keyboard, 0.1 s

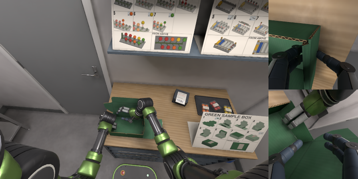R -95 809 372, -85 50 15, -41 -82 41, 48, tips 0 -33 146, 12 31 147, -12 33 147. L -171 921 324, 23 97 10, -97 22 11, 13, tips 0 13 141, 12 -17 146, -12 -17 146. Base. Head 5 53. Camera 1832, 0 80 60, 100 0 0

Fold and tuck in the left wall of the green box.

R> a18 f9 w2 i5 q6 l3 x9 thumb 0 1 0 L> x13
